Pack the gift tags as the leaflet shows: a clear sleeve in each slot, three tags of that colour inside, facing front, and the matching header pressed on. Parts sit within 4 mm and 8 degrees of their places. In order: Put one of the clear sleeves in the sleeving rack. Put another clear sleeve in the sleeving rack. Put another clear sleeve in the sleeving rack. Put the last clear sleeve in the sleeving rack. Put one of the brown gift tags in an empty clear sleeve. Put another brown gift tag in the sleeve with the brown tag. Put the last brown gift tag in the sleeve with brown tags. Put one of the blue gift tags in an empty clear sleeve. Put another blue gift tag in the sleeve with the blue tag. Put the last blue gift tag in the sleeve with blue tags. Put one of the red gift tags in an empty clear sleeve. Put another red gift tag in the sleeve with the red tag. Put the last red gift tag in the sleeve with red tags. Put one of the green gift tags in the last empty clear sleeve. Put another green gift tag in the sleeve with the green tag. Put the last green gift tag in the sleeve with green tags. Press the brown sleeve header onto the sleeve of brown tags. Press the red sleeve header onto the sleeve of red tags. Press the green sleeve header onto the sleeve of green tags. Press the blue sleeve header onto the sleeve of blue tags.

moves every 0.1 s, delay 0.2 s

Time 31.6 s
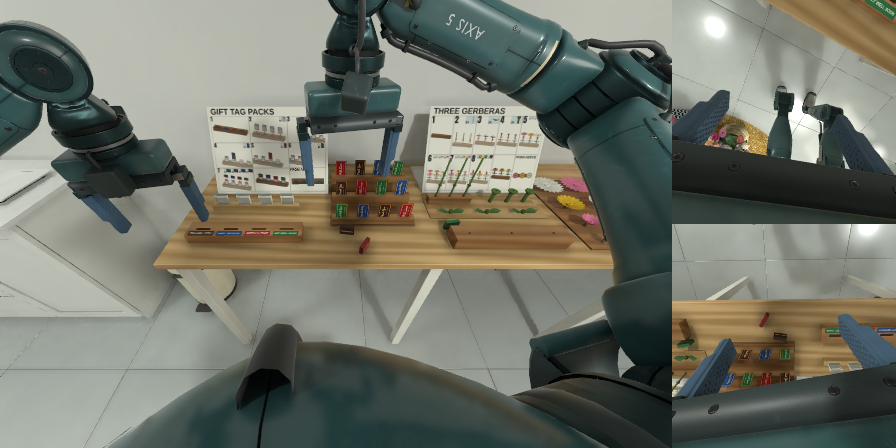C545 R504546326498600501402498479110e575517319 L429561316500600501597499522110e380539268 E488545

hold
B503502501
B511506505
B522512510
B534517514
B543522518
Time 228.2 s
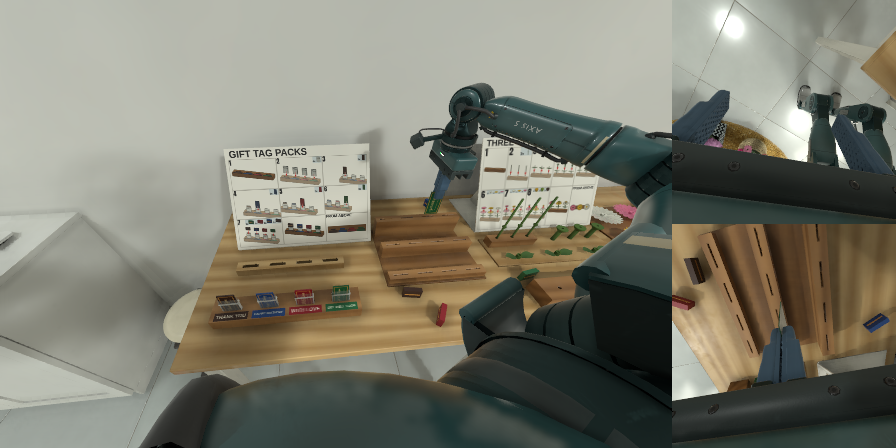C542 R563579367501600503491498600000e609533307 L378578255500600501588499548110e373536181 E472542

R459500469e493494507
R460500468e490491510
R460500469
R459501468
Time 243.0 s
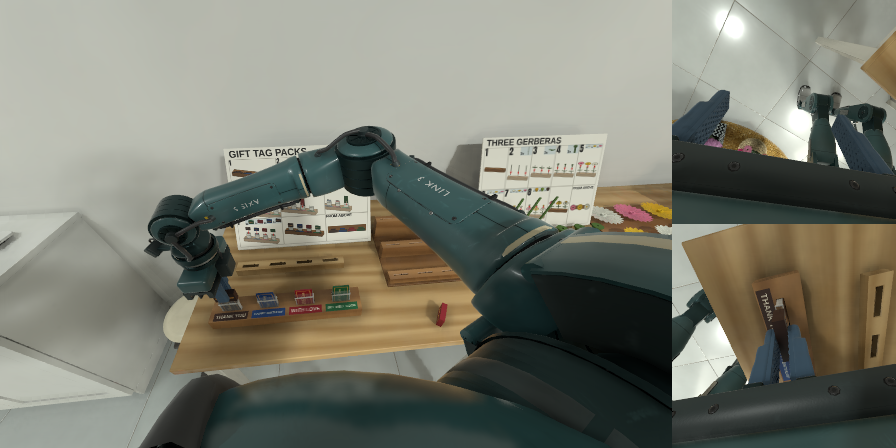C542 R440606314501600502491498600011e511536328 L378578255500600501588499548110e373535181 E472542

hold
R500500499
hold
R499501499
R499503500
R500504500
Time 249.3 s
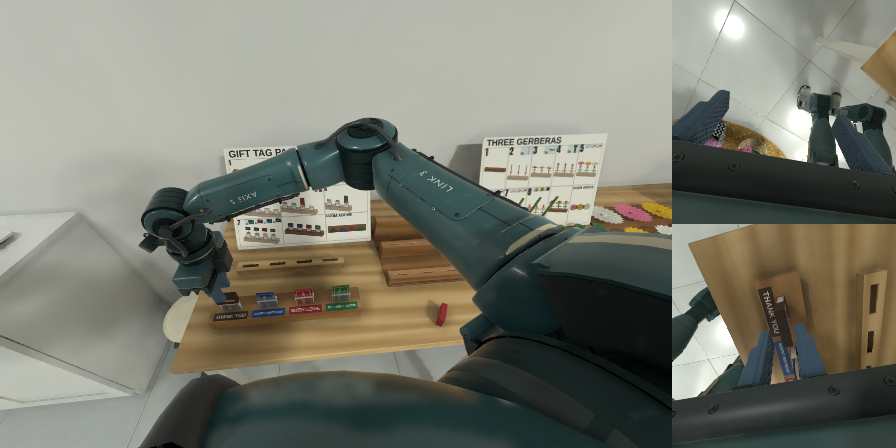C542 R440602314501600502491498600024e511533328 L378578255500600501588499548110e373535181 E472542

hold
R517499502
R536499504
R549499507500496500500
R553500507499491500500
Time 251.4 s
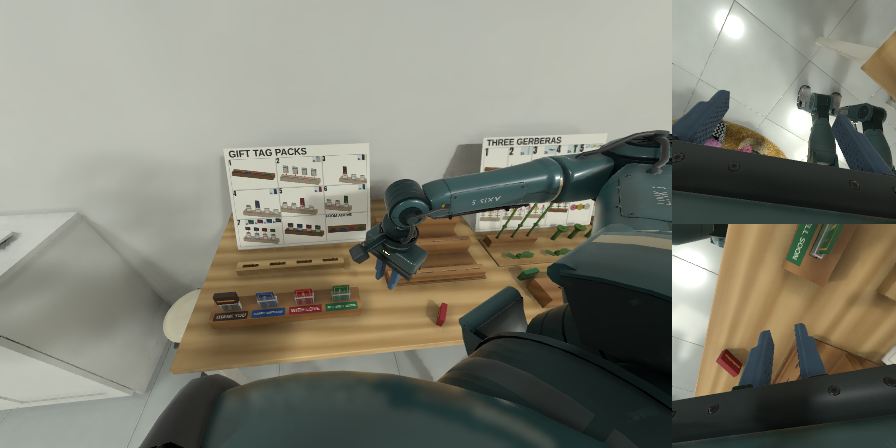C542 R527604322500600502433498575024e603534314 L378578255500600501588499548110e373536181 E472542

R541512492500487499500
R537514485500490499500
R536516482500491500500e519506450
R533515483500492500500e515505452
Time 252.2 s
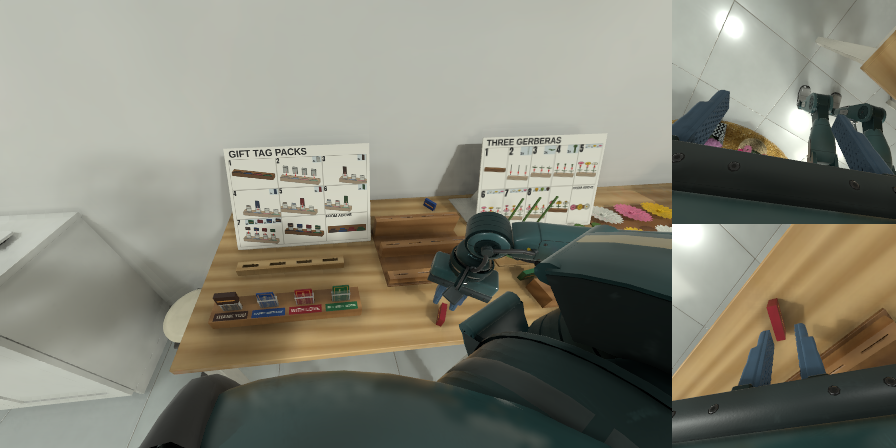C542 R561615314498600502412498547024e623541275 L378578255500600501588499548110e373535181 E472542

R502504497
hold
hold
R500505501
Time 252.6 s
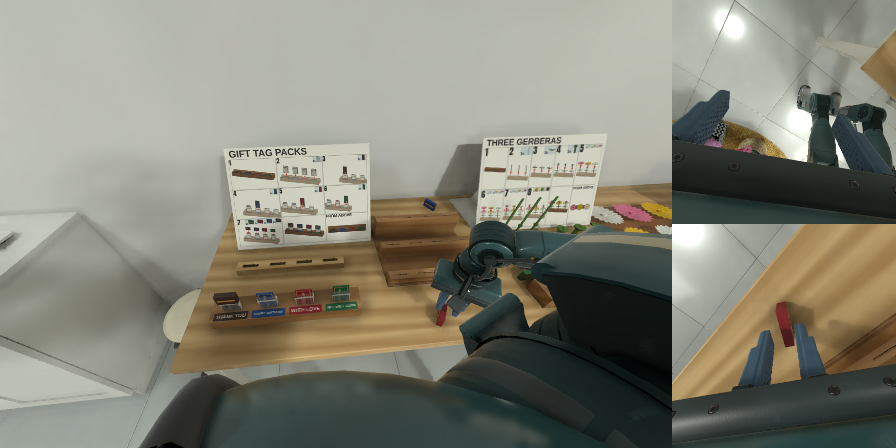C542 R562618312499600502412498547024e624541273 L378578255500600501588499548110e373535181 E472542

R500510501
R500513501e498493512
R500512500
R499511500
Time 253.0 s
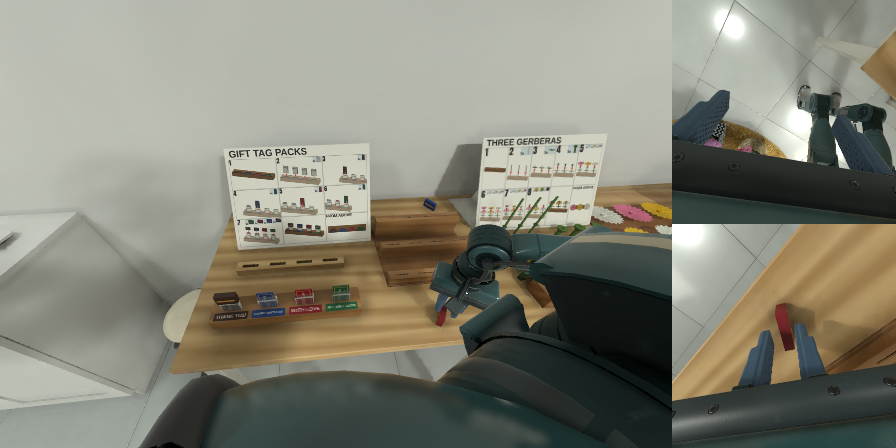C542 R563621312499600502412498547024e624540275 L378578255500600501588499548110e373535181 E472542

R499510501
R500507501
hold
hold
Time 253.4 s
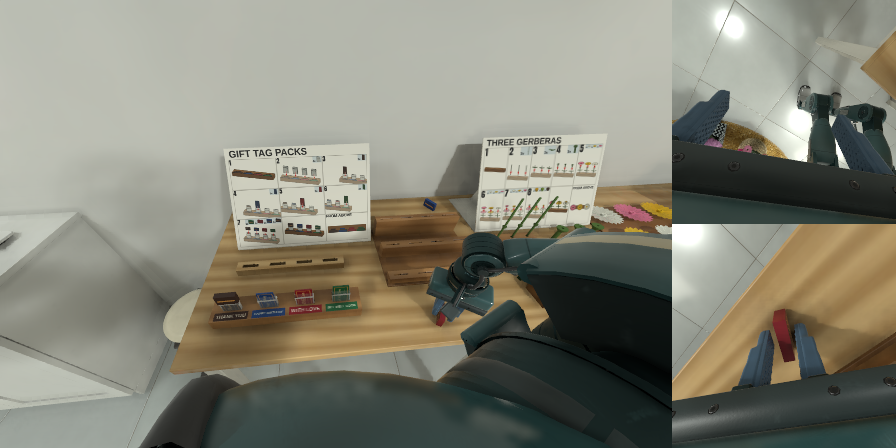C542 R562625312499600502412498547024e623539279 L378578255500600501588499548110e373535181 E472542

hold
R500499500500499500476
hold
R500500500500500500500
hold
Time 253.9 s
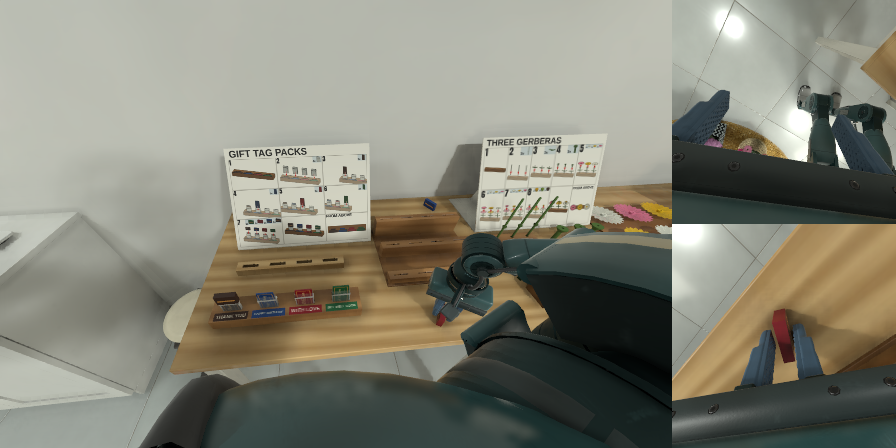C542 R562626312499600502411498546016e623538279 L378578255500600501588499548110e373535181 E472542

hold
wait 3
R500487499
R498475500500501500500
R490473505500504500500
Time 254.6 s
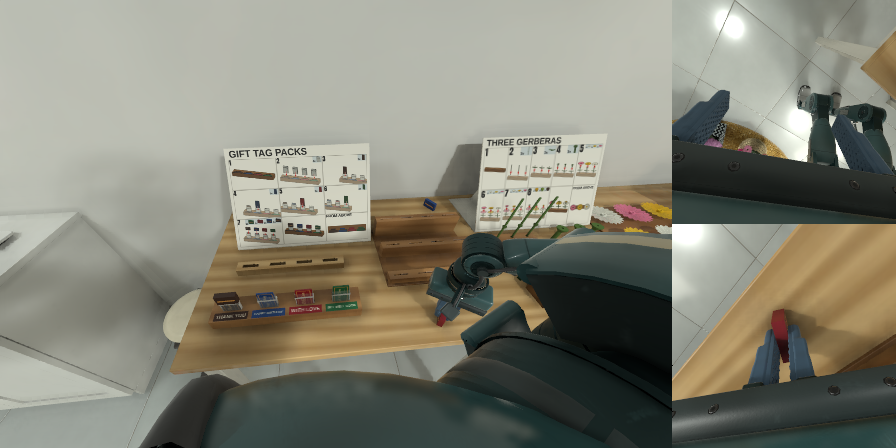C542 R562626312499600502411498546011e623538279 L378578255500600501588499548110e373535181 E472542

R482478512500508500500
R478481516500509499500
R477482516500510500500
R476482515500510500500
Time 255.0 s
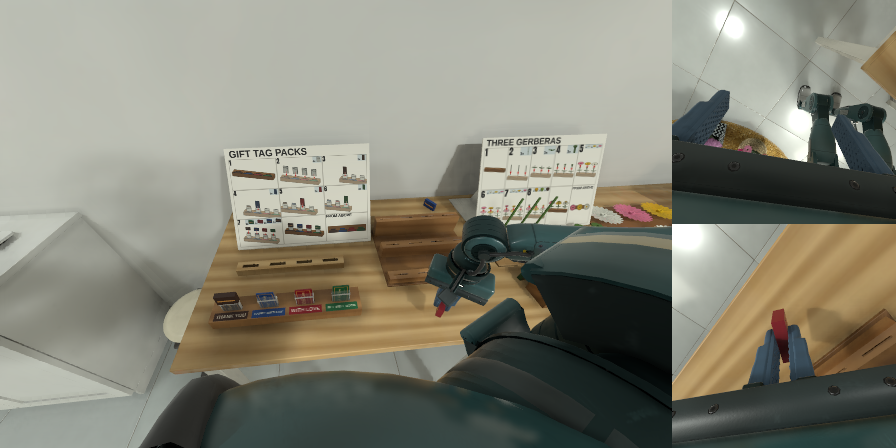C542 R559616315499600502414498552011e622539280 L378578255500600501588499548110e373535181 E472542

R475482514500510500500
R470483510500513500500
R464485505500516500500
R460488501500518500500
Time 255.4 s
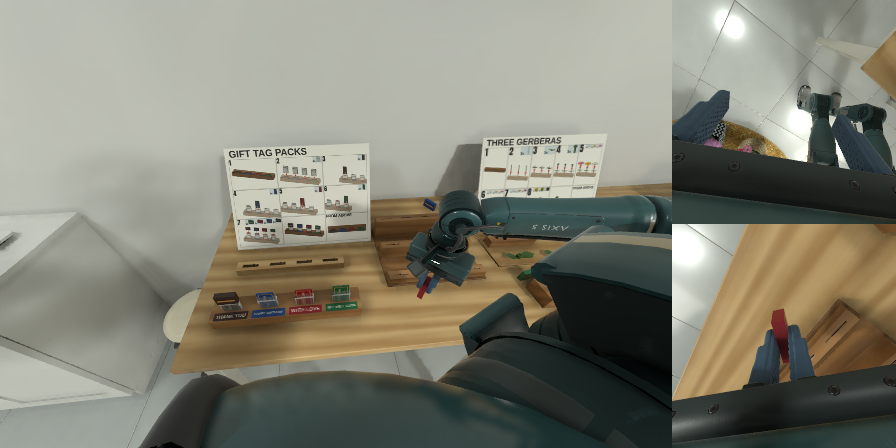C542 R549608321500600502423499563011e617538294 L378578255500600501588499548110e373535181 E472542

R460488500500519501500
R461488500500518501500
R460487498500518501500e464489534
R460492497500516500500e461489533
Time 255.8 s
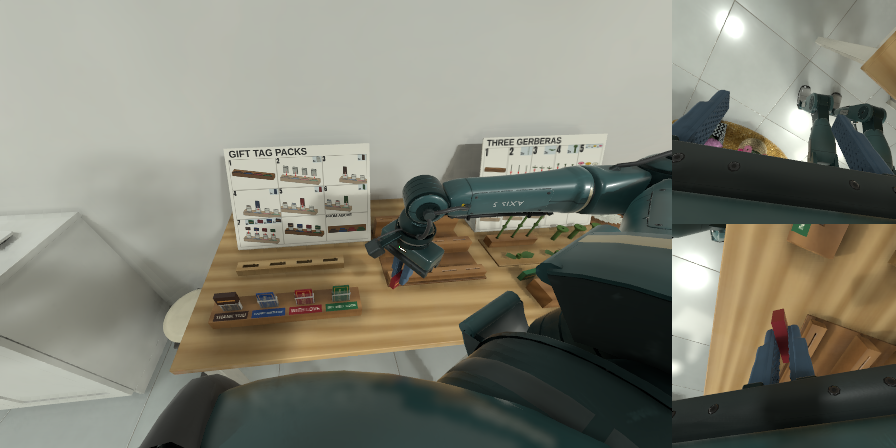C542 R533602322500600502441499581011e606535310 L378578255500600501588499548110e373535181 E472542

R459497496500514500500e459492530 Le500503500
R458500495500513501500e455495527
R457499495500513501500 Le500502500
R457500495500513501500
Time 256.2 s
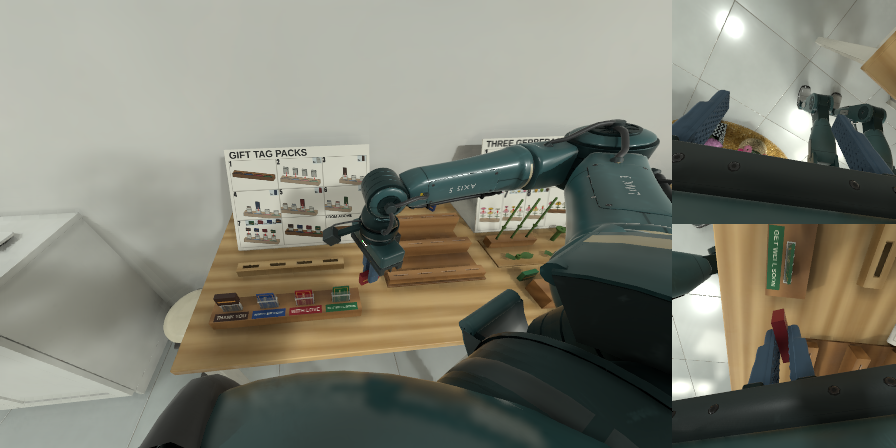C542 R516599322501600502461499592011e590532325 L378578255500600501588500548110e373535181 E472542

R457502495500513500500e453498517
R457500496500513500500e452495513
R460500496500512500500
R470503497500507501500
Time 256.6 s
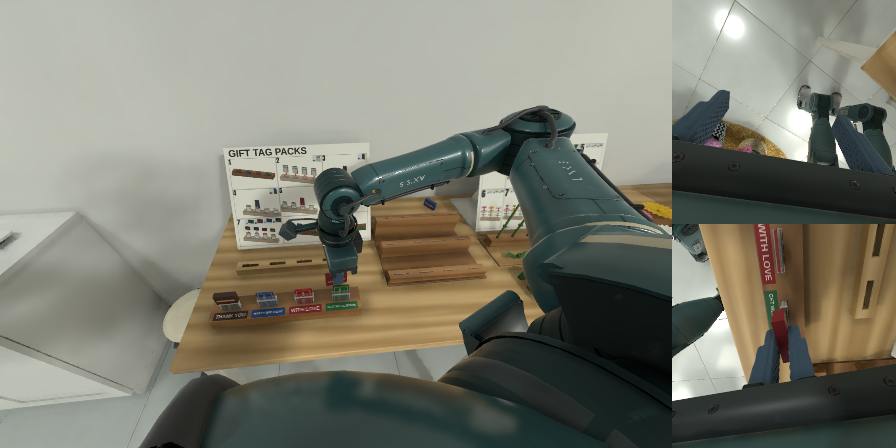C542 R498598319501600502480498598011e570530333 L378577255500600501588500548110e373535181 E472542

R481507498500503501500
R488509500
R490508500
R494505500
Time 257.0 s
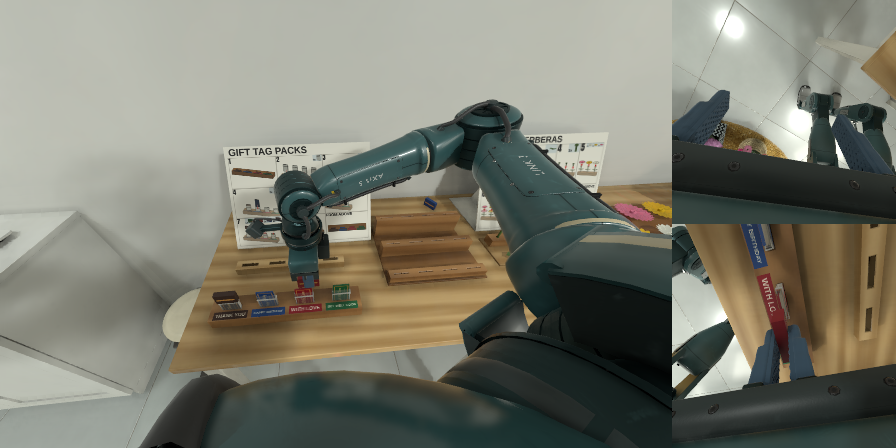C542 R485599318501600501491499600011e556530336 L378577255500600501588499548110e373535181 E472542

hold
hold
hold
hold
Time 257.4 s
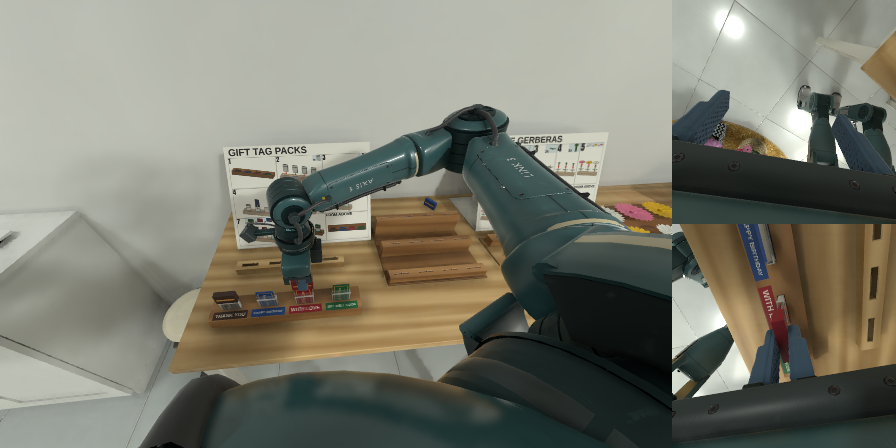C542 R482601318501600502491498600011e553531337 L378577255500600501588499548110e373535181 E472542

R500501500
R499502500
R499504500
R500506500
R500506500
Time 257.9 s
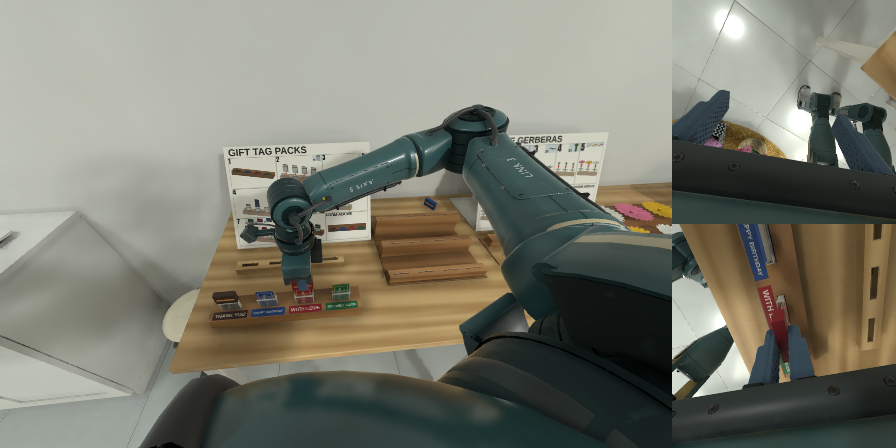C542 R482601318501600502491498600011e553531337 L378577255500600501588499548110e373535181 E472542

R500505501
R500505501
R500505500
R500503500
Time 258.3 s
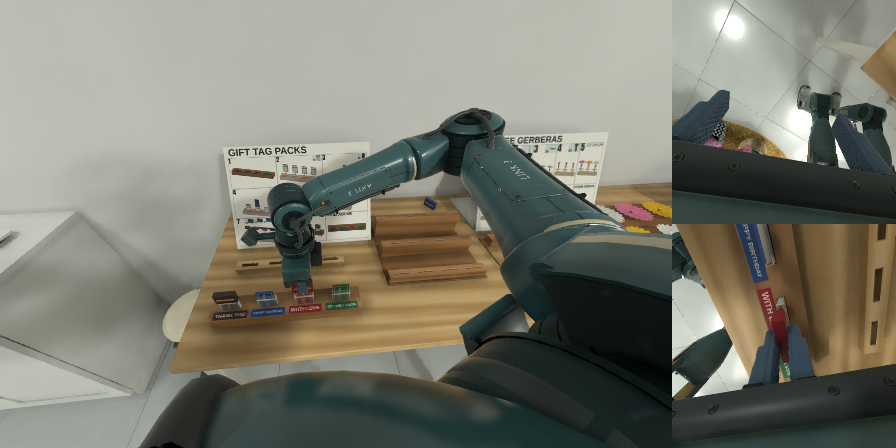C542 R482604318501600502491499600011e552532337 L378577255500600501588499548110e373535181 E472542

hold
hold
R500501500
hold
R499502500
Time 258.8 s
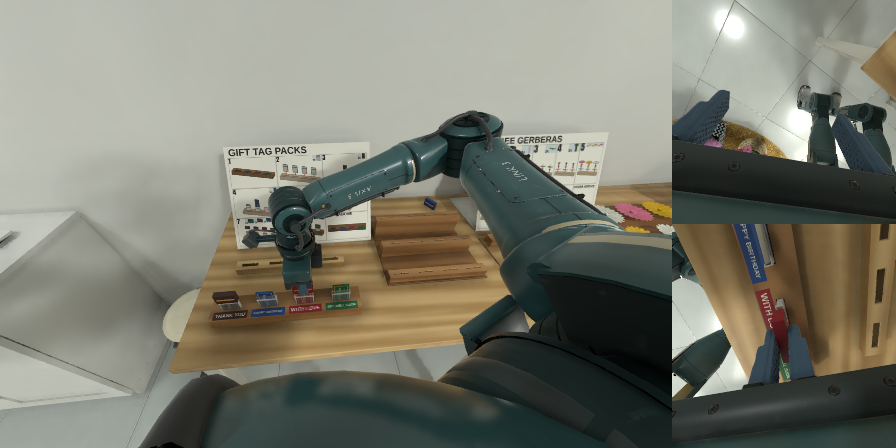C542 R482605318501600502491498600011e552533337 L378577255500600501588499548110e373535181 E472542

R499502500
R500503500
R500503500
R500503500
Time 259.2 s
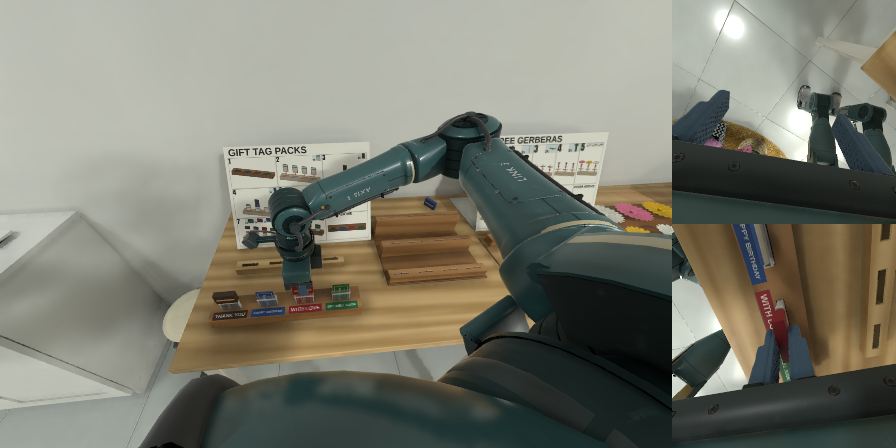C542 R482606318501600502491499600011e552534337 L378577255500600501588499548110e373535181 E472542

R500502500
hold
hold
R500502500
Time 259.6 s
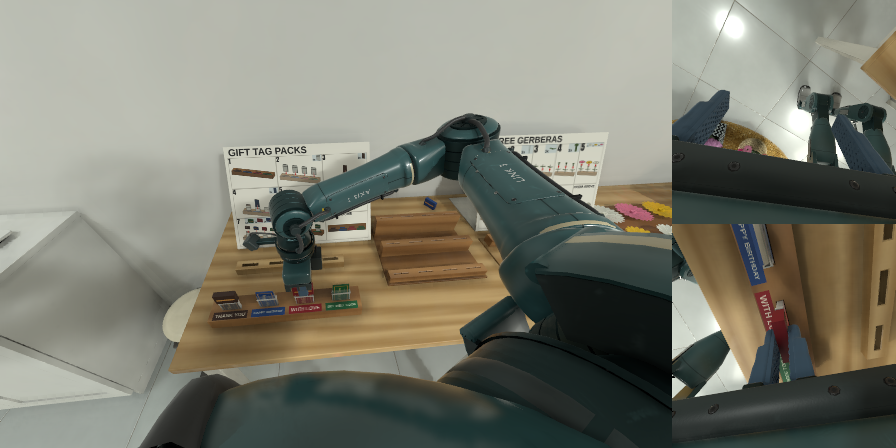C542 R482607318501600502491499600011e552534337 L378577255500600501588499548110e373535181 E472542

R500504500
R500505500
R500505500
R500505499
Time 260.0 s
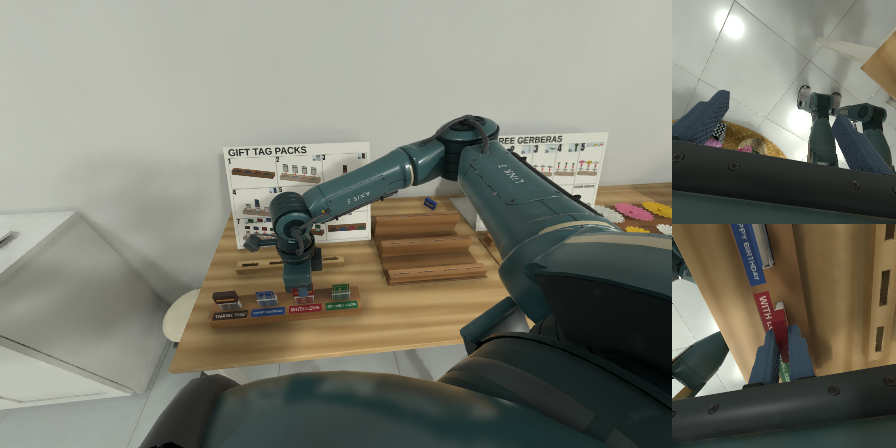C542 R482608318501600502491498600011e552535337 L378577255500600501588499548110e373535181 E472542

R500505499
R500507499
R500508500
hold
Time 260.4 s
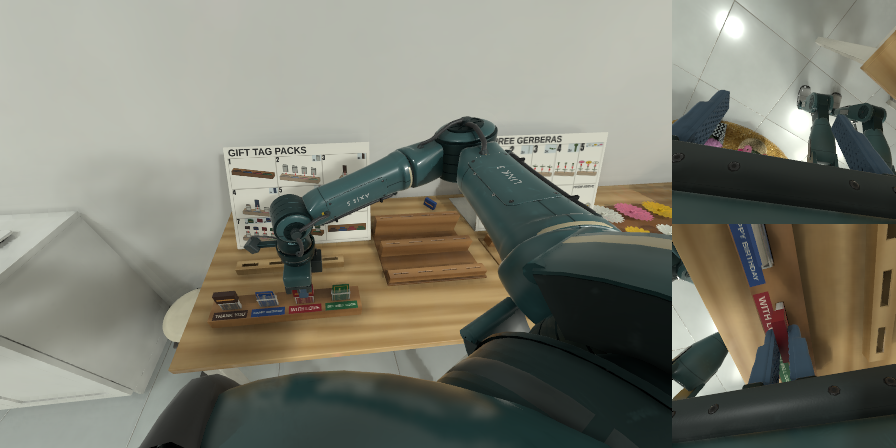C542 R482609319501600502491498600011e551535337 L378577255500600501588499548110e373535181 E472542

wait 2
R500506499
R500504499
R500502499
R500500499
R500498499
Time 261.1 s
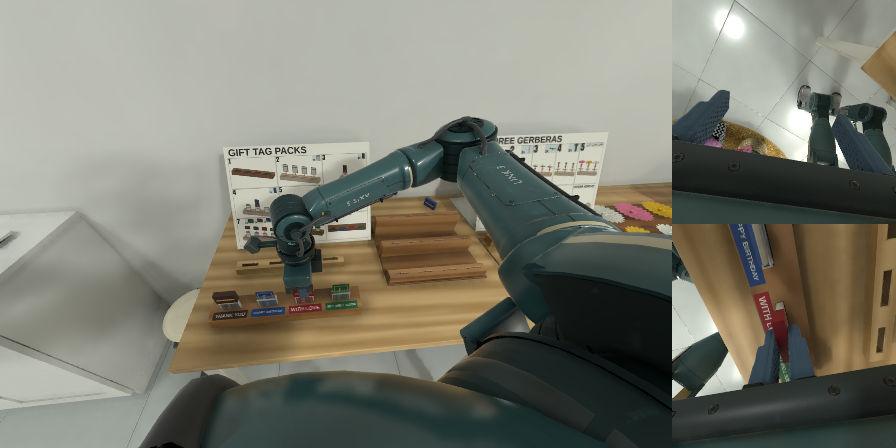C542 R482609318501600502491498600011e552535337 L378577255500600501588499548110e373535181 E472542

R500496500
hold
hold
hold
R500501500
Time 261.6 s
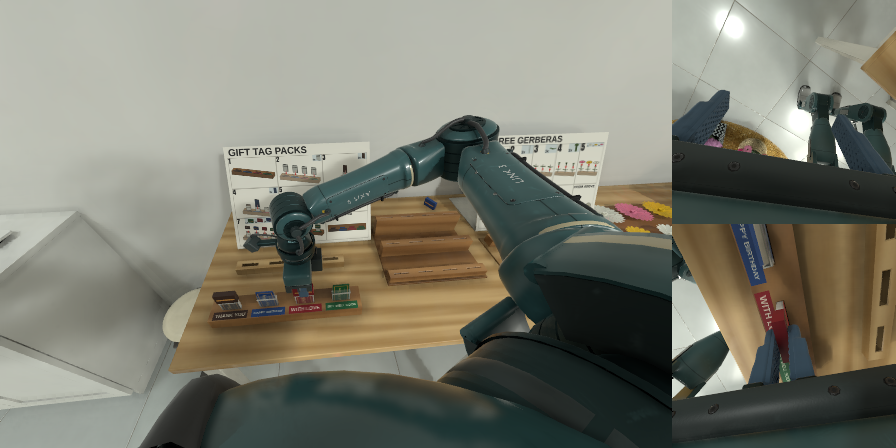C542 R482608318501600502491498600011e552535337 L378576255500600501588499548110e373535181 E472542

R500502500
R500503500
R500504500
hold
hold
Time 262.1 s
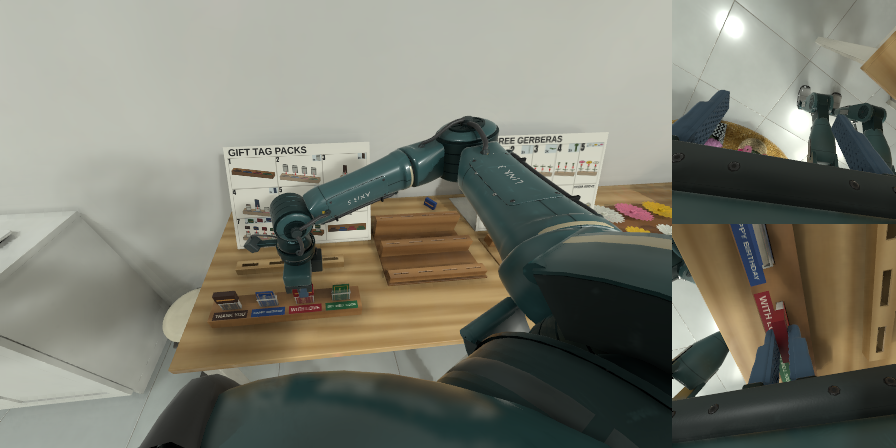C542 R482609318501600502491499600011e552535337 L378577255500600501588499548110e373535181 E472542

R500501500500500500514
R500501500500500500513
hold
hold
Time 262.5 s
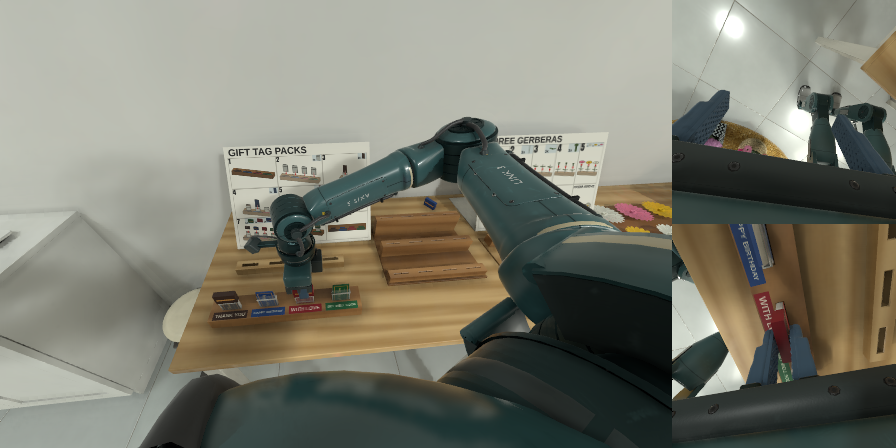C542 R482609318501600502491498600019e552535337 L378577255500600501588499548110e373535181 E472542

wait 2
R500495500 Le500494499
R501490500
R500488500
R500488500
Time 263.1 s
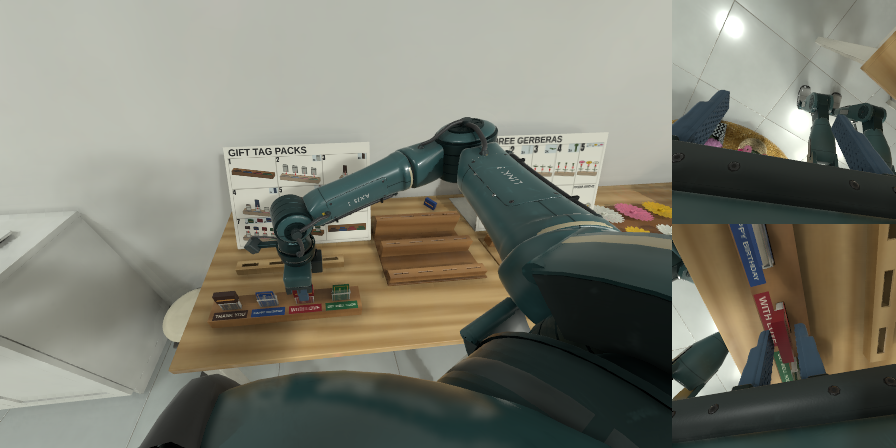C542 R482609318501600502491499600024e552535337 L378577255500600501588499548110e373535181 E472542

R500487500
R500488500
R500493500
hold
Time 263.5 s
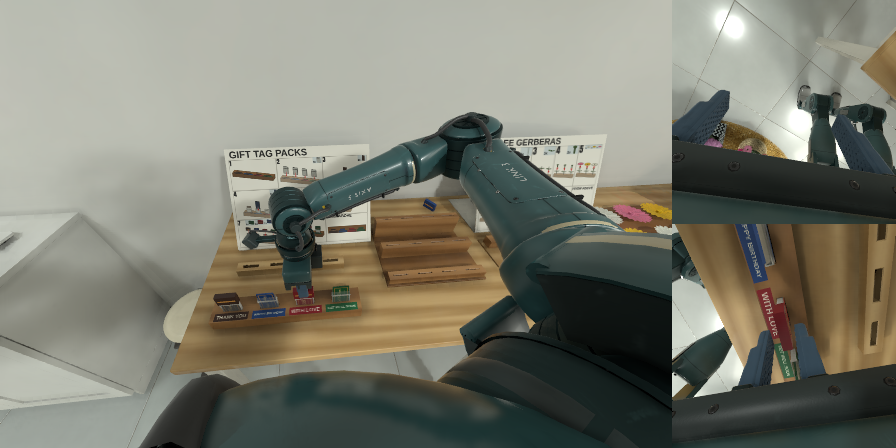C542 R482605318501600502491498600024e553533337 L378578255500600501588499548110e373535180 E472542

hold
R514497503
R530495505
R542496506500499500500
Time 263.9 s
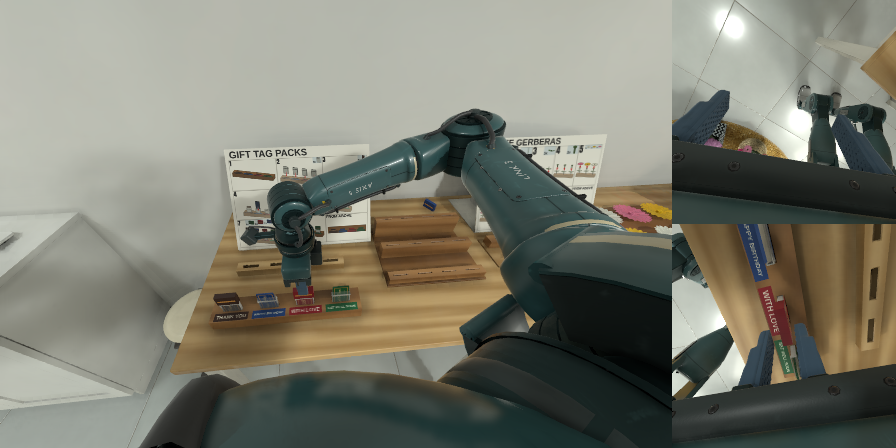C542 R482603318501600502491498600024e553533337 L378578255500600501588499548110e373535181 E472542

R547499506
R549501507500499500500
R549502506500499500500
R549501507500498499500e550500475
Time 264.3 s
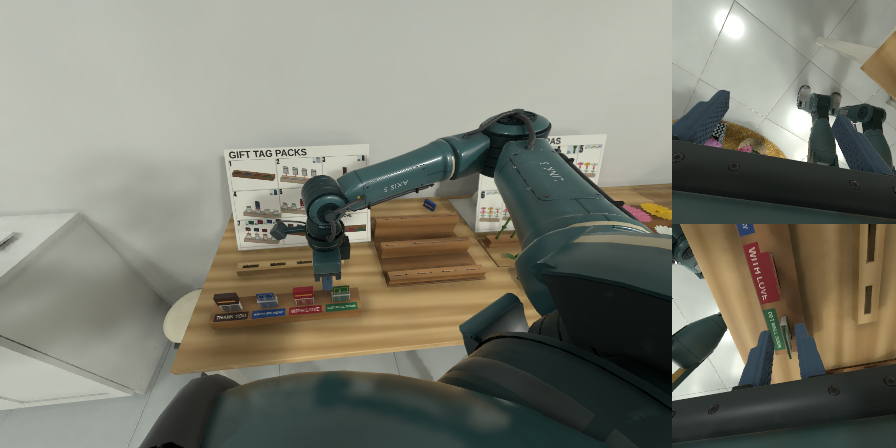C542 R498602321500600502490498600024e570532334 L378578255500600501588499548110e373535180 E472542

R550500507e551500470
R549500507500499499500e548503466
R549501507500499500500
R550502507
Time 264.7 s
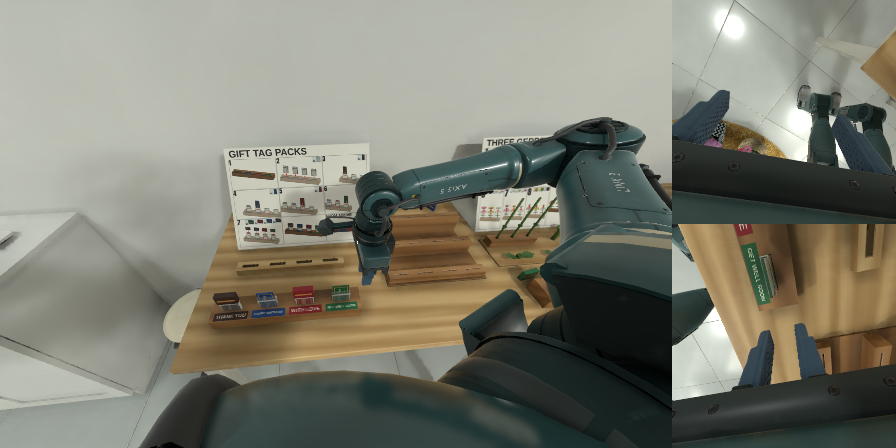C542 R519601323500600502488498599024e592532323 L378578255500600501588499548110e373535181 E472542

R551502507500499499500
R551501507500498499500
R551501507
R549501506
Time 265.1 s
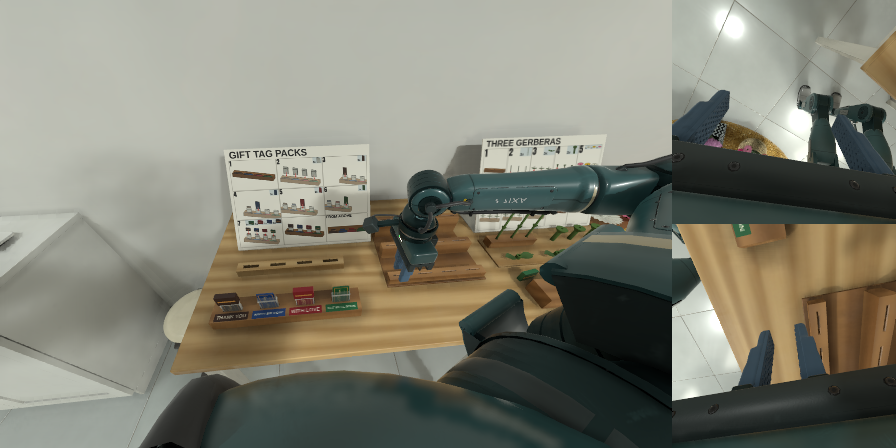C542 R540603326500600502487498599024e611536304 L378578255500600501588499548110e373535180 E472542

R549501505500499499495e518509455
R548503506500498499500e513509460
R549506508500498500500e509507464
R550507509500498500500e507504468
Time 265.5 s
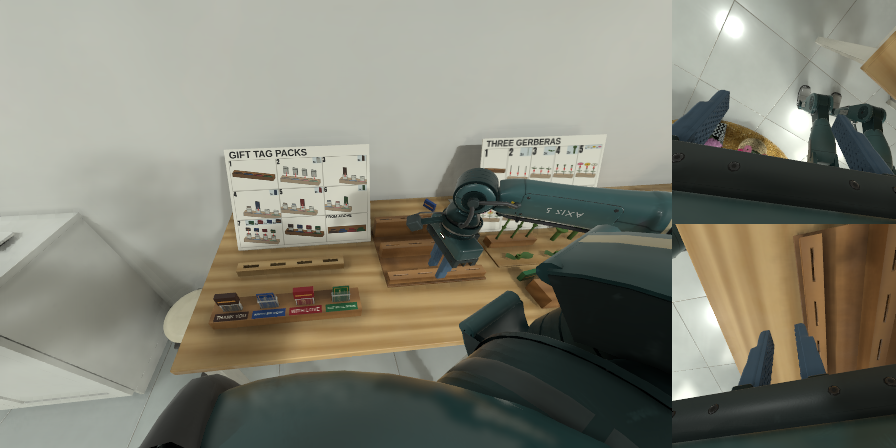C542 R561603329501600502485498599022e621539284 L378578255500600501588499548110e373535180 E472542

R551508509500498500500e505503472
R550508510500498499500e503502479
R549508511501498499500e502501483
R550507510501497499500e501500488
